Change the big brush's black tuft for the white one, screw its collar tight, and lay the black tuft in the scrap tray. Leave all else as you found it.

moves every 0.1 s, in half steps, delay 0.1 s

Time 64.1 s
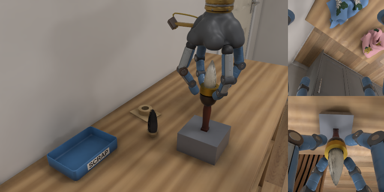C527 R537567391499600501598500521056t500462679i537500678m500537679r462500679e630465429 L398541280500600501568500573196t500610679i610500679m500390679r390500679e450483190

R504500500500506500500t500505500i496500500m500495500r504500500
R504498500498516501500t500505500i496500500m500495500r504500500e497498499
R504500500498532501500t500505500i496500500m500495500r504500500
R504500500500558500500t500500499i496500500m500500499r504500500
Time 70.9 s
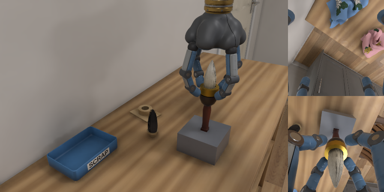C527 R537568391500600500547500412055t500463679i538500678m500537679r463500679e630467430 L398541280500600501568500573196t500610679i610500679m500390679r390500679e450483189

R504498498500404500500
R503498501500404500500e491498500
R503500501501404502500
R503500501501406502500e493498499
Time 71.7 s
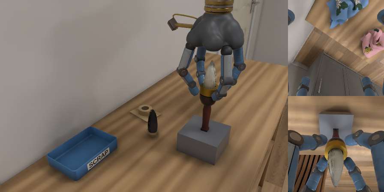C527 R537568391500600501598500522055t500463679i538500678m500537679r463500679e629465429 L398541280500600501568500573196t500610679i610500679m500390679r390500679e450483190

hold
Rt500505499i497500500m500496500r504500500
R504500498500504500500t500506499i496500500m500495500r505500500
R504500498500506500500t500505500i496500500r505500500
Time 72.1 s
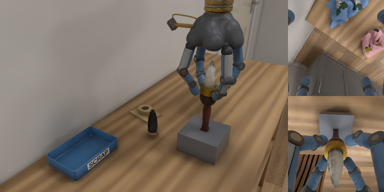C527 R537568391500600501598500522051t500465679i536500678m500536679r465500679e630465429 L398541280500600501568500573196t500610679i610500679m500390679r390500679e450483189

Rt500504500i496500500m500495500r505500500
R503498501500508500500t500504500i496500500m500495500r505500500
R503498501500520500500t500499500i496500500m500499500r501500500
R504500500500536500500t500505498i494500498m500492497r507500497e496504500
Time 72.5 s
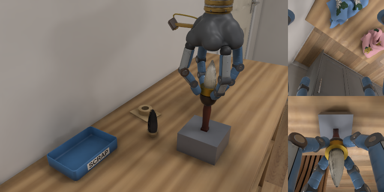C527 R537568391500600501599500516044t500469679i533500679m500532680r469500680e629465429 L398541280500600501568500573196t500610679i610500679m500390679r390500679e450483189

R504500500501562502500t500513494i483500492m500481491r518499491
R504500500501586502500t500520490i474500486m500472485r528499485e500502500
R504500500500594500500t500521489i473501485m500472484r529500484
R503498501500596500500e494504501
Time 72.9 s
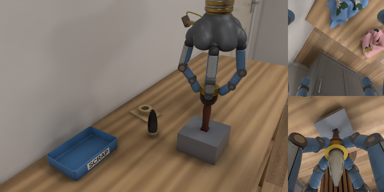C527 R537568391500600501594501465041t500470678i531500678m500530678r470500678e630466429 L398541280500600501568500573196t500610679i610500679m500390679r390500679e450483189

R503498501500596500500
R502498499500596500500t500519490i474500486e494508501
R504498498500596500500
R503498501500596500500e496506500
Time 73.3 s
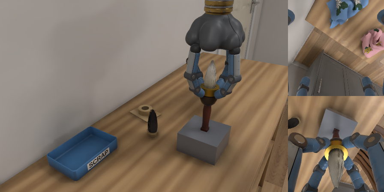C527 R537568391500600501546500411040t500470678i530500678m500530678r470500678e630467430 L398541280500600501568500573196t500610679i610500679m500390679r390500679e450483189

R503498501500594500500
R504498498500594500500e498506501
R504498498500596500500
R503498501500596500500e498506501
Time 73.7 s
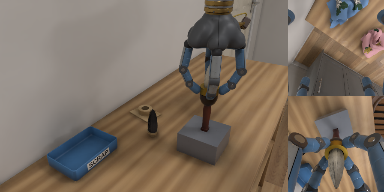C527 R537568391501600500476500403040t500470678i530500678m500530678r470500678e630468430 L398541280500600501568500573196t500610679i610500679m500390679r390500679e450483189

R503498501500596500500
R504498498500596500500e501506502
R504498500500596500500
R504498500500594500500e498508501
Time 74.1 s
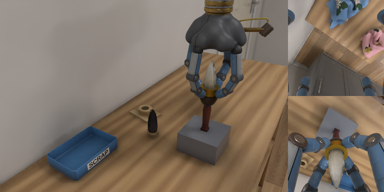C527 R538568391501600500417500444040t500470678i530500678m500530678r470500678e631469430 L398541280500600501568500573196t500610679i610500679m500390679r390500679e450483189

R504498500500594500500
R504498500500596500500e496508500
R503498501500596500500
R502498499500596500500e501508502
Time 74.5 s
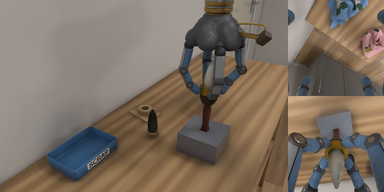C527 R538568391501600499401501513040t500470678i530500678m500530678r471500678e631471430 L398541280500600501568500573196t500610679i610500679m500390679r390500679e450483189

R504496498501596502500
R504496500501594502500e500510500
R504498500500594500500
R504498498500596500500e498510501
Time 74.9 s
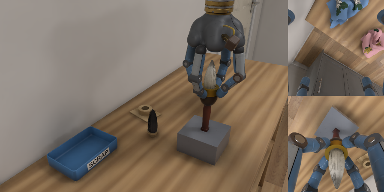C527 R538568391500600500434500575040t500470678i530500678m500530678r471500678e632473430 L398541280500600501568500573196t500610679i610500679m500390679r390500679e450483190

R502498499500596500500
R502498499500596500500e501508502
R504498500500596500500
R504498500500594500500e496510500
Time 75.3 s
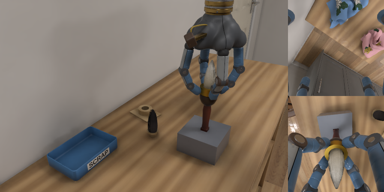C527 R538568391500600500501500600040t500470678i530500678m500530678r471500678e632475430 L398541280500600501568500573196t500610679i610500679m500390679r390500679e450483190

R503498501501594502500
R503498501501596502500e500510500
R504498498500578500500m499473486r528499485
R502498499500538500500
